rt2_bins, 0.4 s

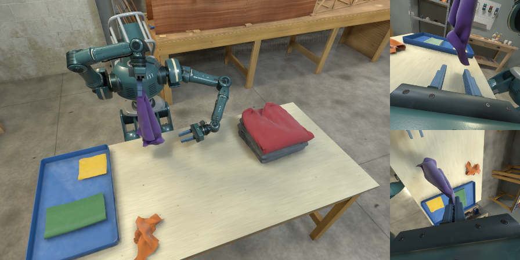R 403 -18 1301, 40 -17 -90, 92 8 40, 2. L 393 169 942, 4 -99 -14, -100 -4 0, 40. Base. Camera 1326 -28 1938, -68 20 -70, 29 96 0

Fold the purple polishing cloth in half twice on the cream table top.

0 129 128 147 128 128 128 255 128 128 128 128 128 128 163 128 128 128
